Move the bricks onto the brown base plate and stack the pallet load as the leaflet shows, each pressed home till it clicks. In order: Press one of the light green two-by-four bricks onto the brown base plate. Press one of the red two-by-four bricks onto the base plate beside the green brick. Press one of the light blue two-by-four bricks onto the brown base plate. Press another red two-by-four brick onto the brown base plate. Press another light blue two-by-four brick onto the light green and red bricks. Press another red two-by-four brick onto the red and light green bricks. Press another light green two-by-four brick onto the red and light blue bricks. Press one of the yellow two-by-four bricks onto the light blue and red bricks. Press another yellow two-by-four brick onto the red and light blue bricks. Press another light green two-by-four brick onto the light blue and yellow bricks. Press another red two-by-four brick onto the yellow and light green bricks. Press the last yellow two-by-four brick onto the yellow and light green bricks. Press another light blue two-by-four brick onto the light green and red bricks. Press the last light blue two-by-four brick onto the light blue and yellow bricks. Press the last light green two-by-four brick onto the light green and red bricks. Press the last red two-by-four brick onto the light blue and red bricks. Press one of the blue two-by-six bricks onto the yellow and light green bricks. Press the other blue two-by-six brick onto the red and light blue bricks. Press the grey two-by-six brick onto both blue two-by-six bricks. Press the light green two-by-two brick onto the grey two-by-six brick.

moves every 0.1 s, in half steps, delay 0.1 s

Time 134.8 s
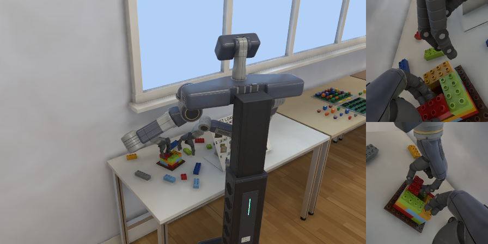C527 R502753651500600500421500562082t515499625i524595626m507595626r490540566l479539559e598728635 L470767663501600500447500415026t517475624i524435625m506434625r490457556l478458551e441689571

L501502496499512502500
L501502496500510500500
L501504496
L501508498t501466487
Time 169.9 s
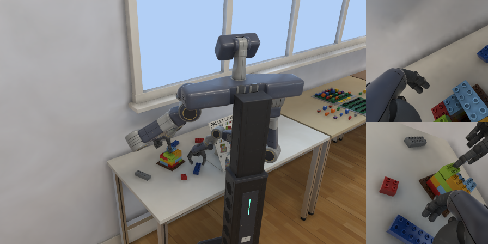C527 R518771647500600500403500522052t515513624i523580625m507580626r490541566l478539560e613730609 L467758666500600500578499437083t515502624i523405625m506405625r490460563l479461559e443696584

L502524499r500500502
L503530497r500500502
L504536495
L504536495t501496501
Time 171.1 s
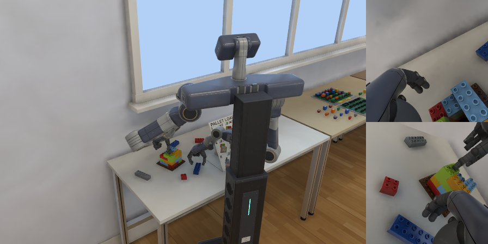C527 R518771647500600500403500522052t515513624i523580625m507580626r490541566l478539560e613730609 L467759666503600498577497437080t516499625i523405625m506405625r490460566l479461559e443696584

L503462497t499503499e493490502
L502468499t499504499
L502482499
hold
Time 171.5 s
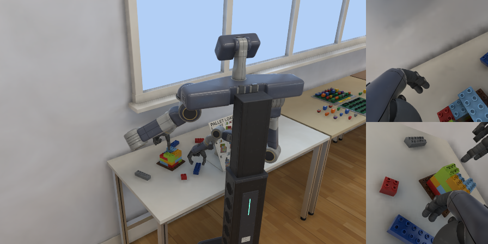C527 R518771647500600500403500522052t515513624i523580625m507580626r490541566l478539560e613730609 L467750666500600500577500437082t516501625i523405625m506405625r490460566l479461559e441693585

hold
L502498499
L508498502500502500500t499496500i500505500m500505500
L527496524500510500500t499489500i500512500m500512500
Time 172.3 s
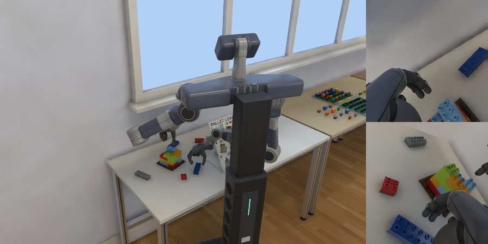C527 R518771647500600500403500522052t515513624i523580625m507580626r490541566l478539560e613730609 L480751679500600500564500423057t515489625i523417625m506417625r490460566l479461559e443695601

L583520581500532500500t500498500m500502500e533506588
L585522582500534500500t501486498i500507499m500507499r500500498l500500498e540504588
L587522582502534499500t500497500i500502500m500502500r499500500l500501500e543500585
L585522584502534499500t500503500i500499500m500499500r500500501l500500501e546496581
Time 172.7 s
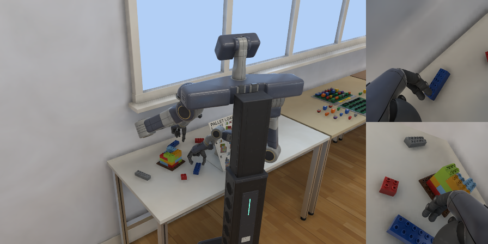C527 R518771647500600500403500522052t515513624i523580625m507580626r490541566l478539560e613730609 L498756698500600499543499410043t516480624i523423625m506423625r490460565l478461558e452696620

L584522586502534501500r500500501e553492579
L583522583502534501500e560490575
L583522583502534499500t500501500e564488570
L581524583502532499500e571488566
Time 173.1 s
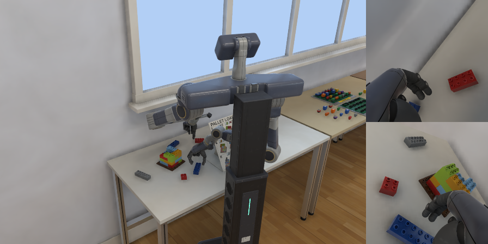C527 R518771647500600500403500522052t515513624i523580625m507580626r490541566l478539560e613730609 L517761717500600499518499402052t515487624i523420625m506420625r490460566l478461560e465693638

L575530575502530499500e576490556
L552538552504522499500e563500536
L527542530504512499500
L509528511
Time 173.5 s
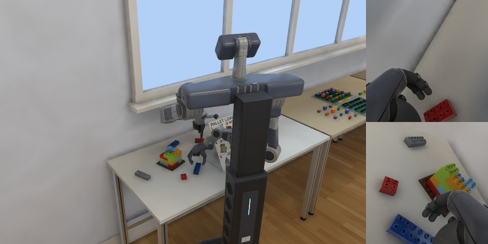C527 R518771647500600500403500522052t515513624i523580625m507580626r490541566l478539560e613730609 L529769728500600499502499400052t515487624i523420625m506419625r490460566l478461560e477692646

L499508502
hold
L499500498
hold
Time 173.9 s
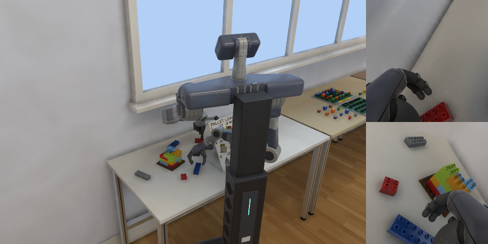C527 R518771647500600500403500522052t515513624i523580625m507580626r490541566l478539560e613730609 L529771729500600500501500400052t515487624i523420625m506419625r490460566l478461560e480693646

hold
hold
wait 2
L499516498t500495500i500505500m500504500
L499532498
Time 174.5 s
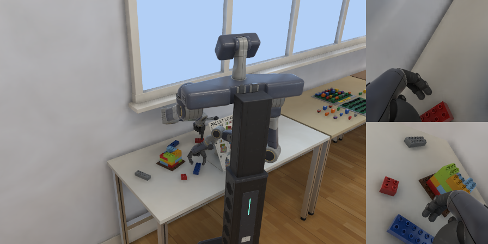C527 R518771647500600500403500522052t515513624i523580625m507580626r490541566l478539560e613730609 L529773729500600500501500400050t515486624i523421625m506420625r490460566l478461560e480694646

L501534498500502500500t500495500i500505500m500504500
L501528498t500496500i500504500m500504500
L501516498t500496500i500504500m500504500
Lt500496500i500504500m500504500
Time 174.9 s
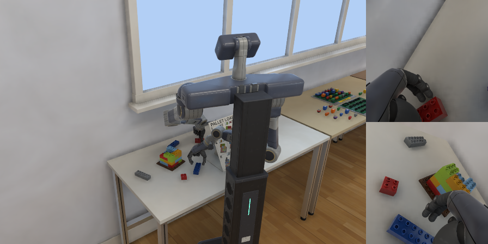C527 R518771647500600500403500522052t515513624i523580625m507580626r490541566l478539560e613730609 L529779729500600500500500400038t515480624i523427625m506426625r490460566l478461560e483697646

L499498498t500496500i500504500m500504500
Lt500496500i500504500m500504500
Lt500496500i500504500m500504500
Lt500496500i500504500m500504500
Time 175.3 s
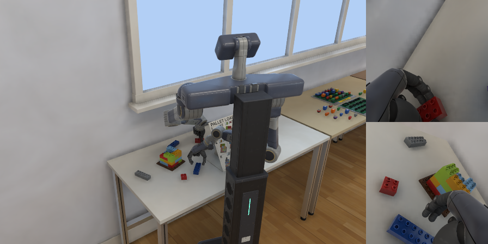C527 R518771647500600500403500522052t515513624i523580625m507580626r490541566l478539560e613730609 L529779729500600500500500400030t515476625i524432625m506431625r490460566l478461560e483697646

Lt500501500i500499500m500504500
Lt500493498i500503499m500502499l501500499
L497494495500498500500t501479494i499509497m500507497r500500497l501500498
L483476481500492500500t503467489i498515496m500512495l501500497
L465454461500484500500t504467487i498516495m500515494r500500497e442492478
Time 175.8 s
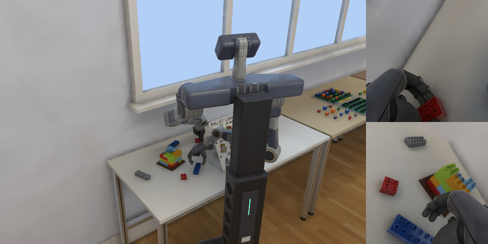C527 R518771647500600500403500522052t515513624i523580625m507580626r490541566l478539560e613730609 L528778728500600500501500400027t515474624i524433625m506432625r490460564l479461558e480697644

L446446441500476500500i498517495m499516494r500500497l500500497e425494462
L431446429500470500500r500500497e423502447
L426448423498466499500t503469488r500500497l500500498e429504441
L427450421498466501500i498518494r500500497l501499498e436502439
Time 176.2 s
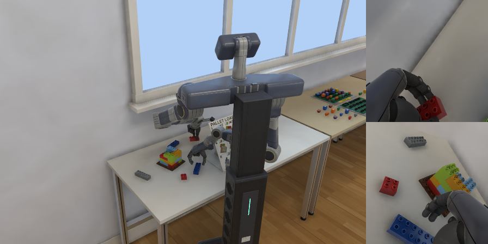C527 R518771647500600500403500522052t515513624i523580625m507580626r490541566l478539560e613730609 L515766716501600501521501402026t515473624i524432625m506432625r490460561l479460555e463697633

L426450421498466501500e443502436
L426450423498466501500r500499498l500499498e449500436
L426450423498466501500e454496435
L426448421498466499500e458494434
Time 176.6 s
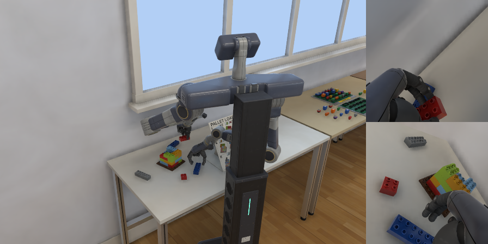C527 R518771647500600500403500522052t515513624i523580625m507580626r490541566l478539560e613730609 L500757701500600501543501410026t515473624i524433625m506432625r490460558l479459553e454697622

L425450421498466499500r499499499l500499499e461492431
L425454421498466501500e467492431
L423468420498464501500e473494424
L426490421498466501500r500499499l500500499e480498422
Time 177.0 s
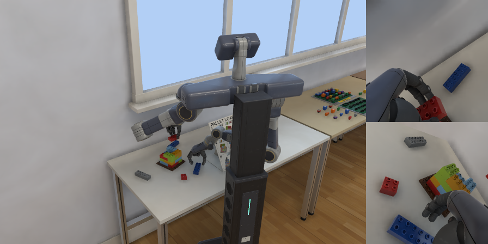C527 R518771647500600500403500522052t515513624i523580625m507580626r490541566l478539560e613730609 L481745682500600501567501426026t515473624i524433625m506432625r490459557l478458552e444695602

L446526441498474501500e495508436
L470558467498484499500e506516458
L488566484e510516480
L497558495499498502500e510516493
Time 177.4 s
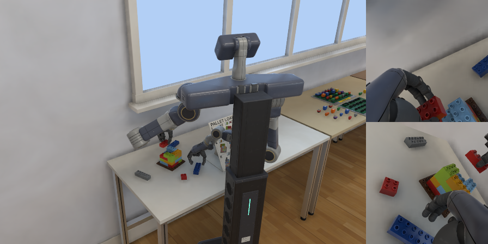C527 R518771647500600500403500522052t515513624i523580625m507580626r490541566l478539560e613730609 L471751671501600500578500438026t515473624i524433625m506432625r490458556l478458551e444697592

L502538499e509512498
L502520499
L502508499
hold
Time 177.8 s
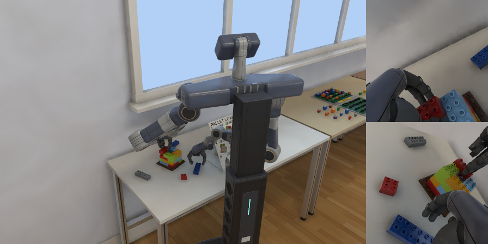C527 R518771647500600500403500522052t515513624i523580625m507580626r490541566l478539560e613730609 L471760671500600500579500438026t515473624i524433625m506432625r490458556l478458551e445700591

hold
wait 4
L502496499
hold
hold
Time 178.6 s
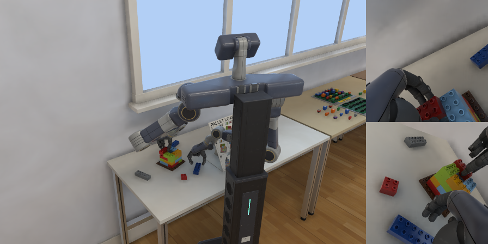C527 R518771647500600500403500522052t515513624i523580625m507580626r490541566l478539560e613730609 L471760671500600500579500438026t515473624i524433625m506432625r490458556l478458551e446700591

hold
L507502498504502499500
L511504497508504500500
hold
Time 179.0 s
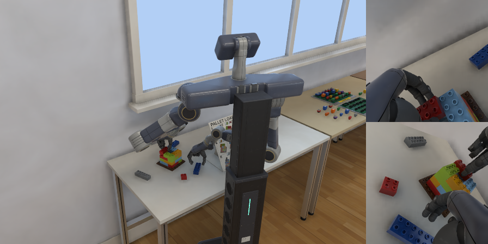C527 R518771647500600500403500522052t515513624i523580625m507580626r490541566l478539560e613730609 L471761671500600502578501438026t515473624i524433625m506432625r490458556l478458551e446700590

L504502499502500501500
L502508499
L502510499
L502506499
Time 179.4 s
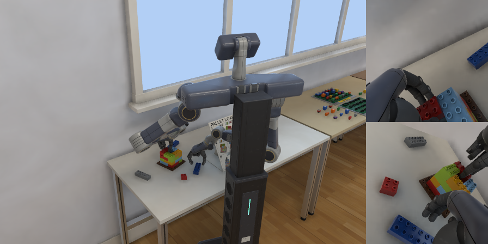C527 R518771647500600500403500522052t515513624i523580625m507580626r490541566l478539560e613730609 L472762671500600504578503437026t515473624i524433625m506432625r490458556l478458551e446701589

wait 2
L502500499t502484496i499509498m500509497
L502498499t501500500i500501500m500501500
L502498499t500501500i500499500m500499500
L502494499t500502500i500497500m500497500
L502478499t500503500i500496500m500496500
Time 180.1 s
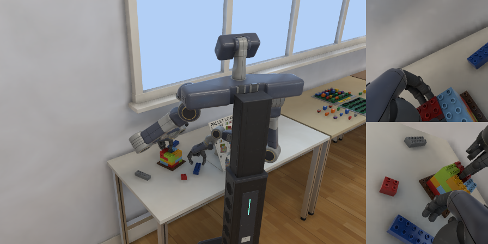C527 R518771647500600500403500522052t515513624i523580625m507580626r490541566l478539560e613730609 L472762671500600504578502437030t515475624i524431625m506431625r490458556l478458551e446701589

L501464498498500499500t500508500i500492500m500492500r500501502l500501501
L493470502496500501500t500511500i500490500m500490500r500503503l501503503
L484484506496500501500i500493500m500493500r500501506l501502505
L468494512r500500504e486482504
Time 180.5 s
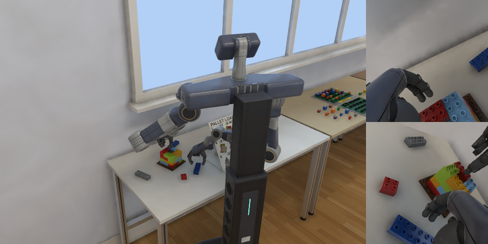C527 R518771647500600500403500522052t515513624i523580625m507580626r490541566l478539560e613730609 L471756671500600502578501437049t515484624i524421625m506421625r490460559l478461553e445699590

L459500513498500499500t500501500r500501503l500500502
L470508510r500500502l500500502
L486516504r500500502
L498520499r500500502
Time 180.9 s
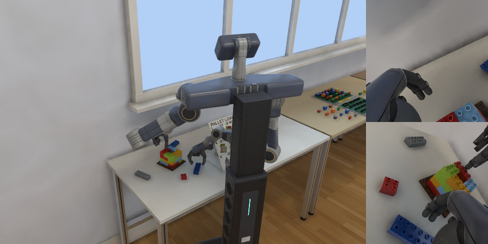C527 R518771647500600500403500522052t515513624i523580625m507580626r490541566l478539560e613730609 L464757674500600500578500437052t515487624i524420625m506420625r490461563l478461556e443696590

L502522499r500500502l501500502
L503528497r500500502
L501534496
L501532496l500500501
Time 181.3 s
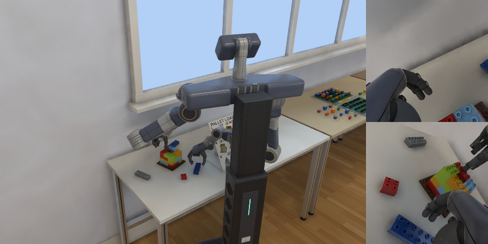C527 R519771647500600500403500522052t515513624i523580625m507580626r490541566l478539560e613730609 L463760674501600501578500437052t514487624i524420625m506420625r490460566l479461559e444698589

hold
hold
R497518503t500504500i500496500m500495500 L501506496
R497534503t500505500i500495500 L502480501t502501502e495492509
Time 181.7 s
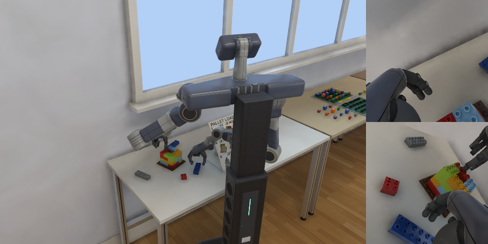C527 R518771647500600500403500522051t515514624i523580625m507580626r490541566l478539560e613730609 L463760674503600500578498437051t514486624i524420625m506420625r490460566l479461560e444698589

R498534501t500505500i500495500m500495500 L509458521e496488530
R501526498t499504500i500495500m500494500 L521448543503498505500t500501500e503492557
R505514497t499504500i500495500m500495500 L536474572501496502500e519504588
R504504499t500504500i500495500m500494500 L546506596499494502500e535510612
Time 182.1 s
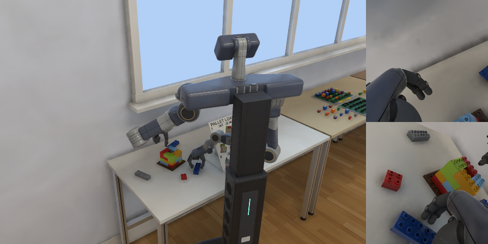C527 R518779647500600500403500522038t515519625i523573625m507572626r490541566l478539560e613730609 L466753681500600500579500438053t515487625i524420625m506420625r490460566l479461560e445696601

Rt500505500i500495500m500494500 L549528605500494500500e549512613
Rt500505500i500495500m500494500 L548540605502494501500t500499500e560508606
Rt500505500i500495500m500494500 L543546597502494501500e566504597
Rt500501500i501500500m500498500 L540548588502494501500e567500585
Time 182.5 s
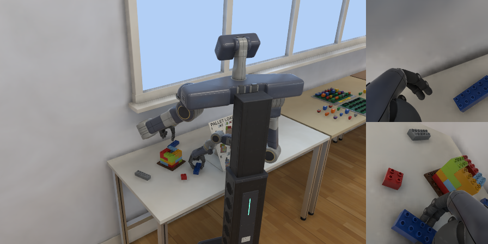C527 R518779648500600500403500522029t515523625i523568625m507567626r490541566l478539560e613730609 L475759701500600499581499441053t515487625i524420625m506420625r490460566l479461560e453698620

Rt501514496i500495498m499493497r500500499l501501499 L528550562
Rt502527491i499489496m499488494r500500497l501500497 L517548534
Rt503535487i498484495m499483492l501500497 L507530512
Rr500500497l501500497
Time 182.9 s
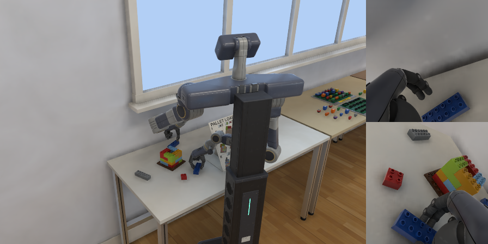C527 R518779647500600500403500522026t515525624i524566625m506566626r490541564l479539558e613730608 L482771716500600499583500444052t515487625i524420625m506420625r490460566l479461560e466699634

Ri497484495r500500497l501500497
Rm499483492 L501500498
Rr500500497l500500498
hold
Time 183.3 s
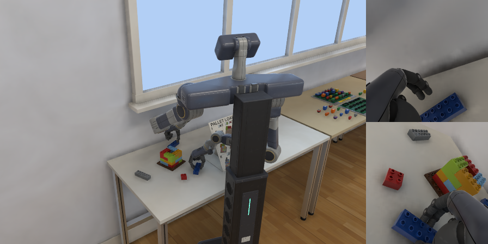C527 R518779647500600500403500522025t515525624i523566625m507566625r490540561l479539554e613730608 L481771716500600500583500443052t515487625i524420625m506420625r490460566l479461560e466699633

Rr500501497l500501498
R500500500
hold
Rr499501498l500501499
hold
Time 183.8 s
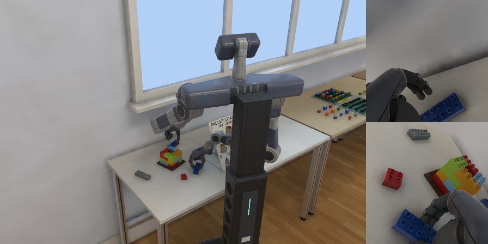C527 R518779648500600500403500522025t515525624i523566625m507566625r490542557l479541552e613730609 L481771716500600500582500443052t515487625i524420625m506420625r490460566l479461560e466699633

hold
Rr500501499l500501499 L501514498t500495500i500505500m500505500
L501532498
L501534498t500495500i500505500m500505500
L500526500t500496500i500506500m500505500
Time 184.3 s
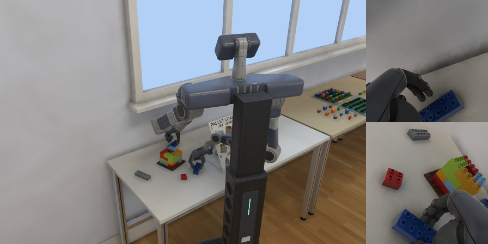C527 R518779648500600500403500522025t515525624i523566625m507566625r490543556l478542551e613730609 L481777716500600500582500443043t515482625i524425626m506425625r490460566l479461560e468701634

L501516498t500496500m501505500
L501504498t499496500i500506500m501505500
Lt499495500i500506500m500505500
Lt500495500i500506500m500505500
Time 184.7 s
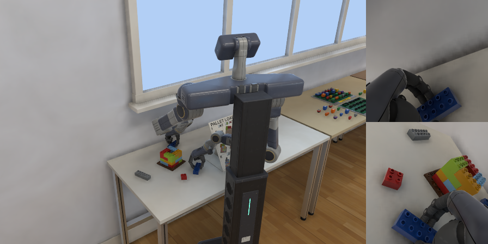C527 R518779648500600500403500522025t515525624i523566625m507566625r490543556l478542551e613730609 L481779716500600500582500443031t515477625i524432626m507431625r490460566l479461560e469702634

Lt500498500i500503500m500505500
Lt501493498i499504499m500502499
Lt502480494i498509497m499507497r500499498l500500498
Lt503468489i498515495m499513494r500500497l501500497
L501494496t504466487i498518494m499515493r500500497
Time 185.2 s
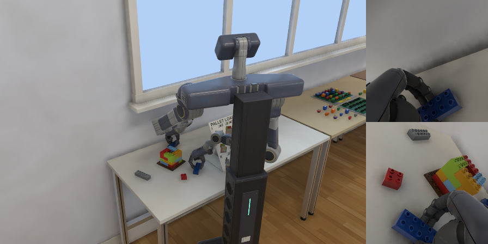C527 R518779648500600500403500522025t515525624i523566625m507566625r490543556l478542551e613730609 L481779716500600500582500443027t515475624i524433626m506433625r490460565l479461558e469702634

L498470485m499516494r500500497l501499497e479492492
L496444470i497518494r500500497e460486479
L492428454500502500500m500516494r500500497l500500498e450488463
L489420443500504500500m500516493r500500497l500500498e446488454
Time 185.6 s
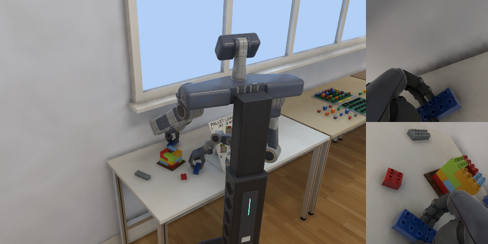C527 R518779648500600500403500522025t515525624i523566625m507566625r490543556l478542551e613730609 L480772713500600500582500443026t515474624i524434625m506433625r490460561l479460555e465700631

L487418434e448488448
L488424426498504499500t503467488r500499497l500499498e451488445
L486442415e454492433
L483462406498504499500e459498422
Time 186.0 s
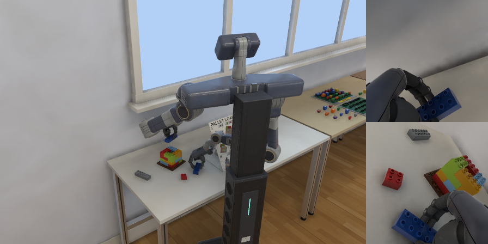C527 R518779648500600500403500522025t515525624i523566625m507566625r490543556l478542551e613730609 L478755699500600501581500441026t515474624i524434625m506433625r490460558l479460553e453698619

L482482401498504499500r499499499l500499499e467500412
L483498404500504500500e475500410
L488512424500504500500e485500427
L493522450r500498499
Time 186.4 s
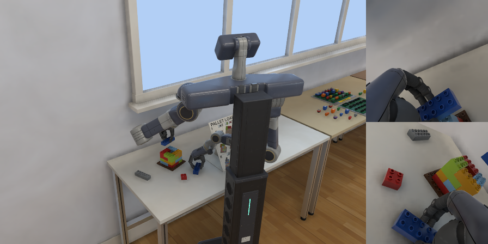C527 R518779647500600500403500522025t515525624i523566625m507565625r490543556l478542551e613730609 L473751676500600501579501439026t514474624i524434625m506433625r490459557l478459551e445698596

L498520477
L502516492498500501500
L501508498498500501500
hold
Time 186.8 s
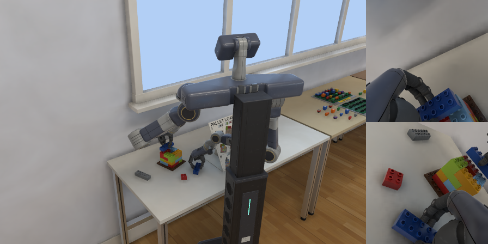C527 R518779648500600500403500522025t515525624i523566625m507566625r490543556l478542551e613730609 L472755672500600500579500438026t514474624i524434625m506433625r490457556l478458551e445699593

hold
hold
L502504499502500501500
L505510497504500501500
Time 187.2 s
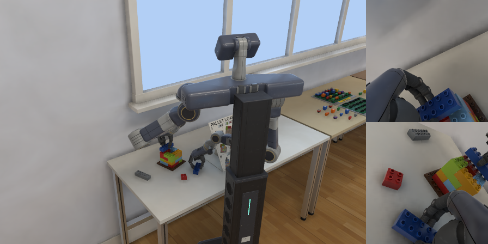C527 R518779648500600500403500522025t515525624i523566625m507566625r490543556l478542551e613730609 L472755672500600500579500438026t514474624i524434625m506433625r490457556l478458551e445699593

L505512497504500501500
L502510499
L502506499
L502506499
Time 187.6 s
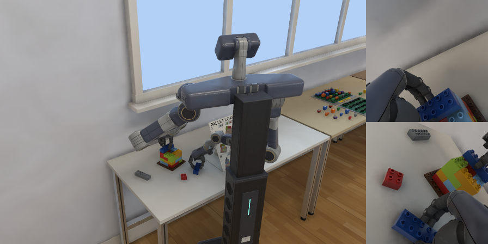C527 R518779647500600500403500522025t515525624i523566625m507566625r490543556l478542551e613730609 L472757672499600502579502438026t514474624i524434625m506434625r490457556l478458551e445699592

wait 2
L502502499t502483495i499509497m500508497
L502498499t500499500i500500501m500501500
L502498499t500501500i500498500m500499500
L502494499t500502500i500497500m500497500
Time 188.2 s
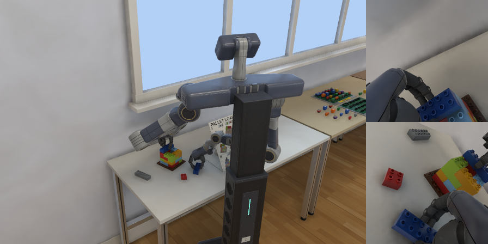C527 R518779648500600500403500522025t515525624i523566625m507565625r490543556l478542551e613730609 L472757672499600502579502438029t514476624i524433626m506433625r490457556l478458551e445700592

L502478499t500503500i500496500m500496500
L502464501498500499500t500507500i500493500m500492500r500501502l500501501e492486508
L497470503t500511500i500489500m500489500r500503503l500501504e491484510
L489484509t501508500m500492500r500501505l500501503
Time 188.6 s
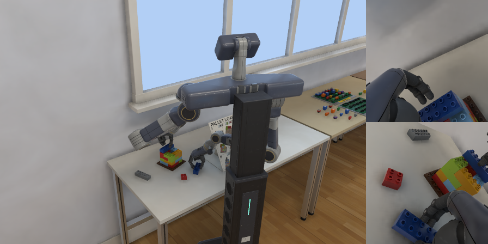C527 R518779648500600500403500522025t515525624i523566625m507565625r490543556l478542551e613730609 L472752672500600501579501438041t514481624i524426626m506426625r490458557l478459552e444697593

L476494518498500499500t501504500r500501503l501501505
L471502523r500500502
L477510516r500500502l501501504
L490514507t500499500r500500502l500500502
